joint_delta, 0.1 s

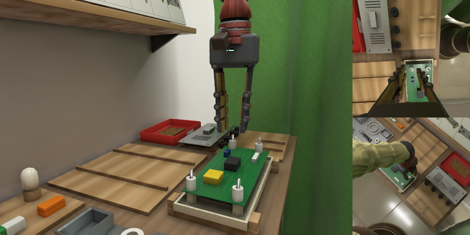R joints 28 14 37 94 0 35 100, 495 -251 921, 0 0 -100, -78 62 0, 31. Torso joints 255. Camera 705 248 1056, -16 -96 -22, -98 18 -3

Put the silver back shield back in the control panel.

R536511481475500535464504
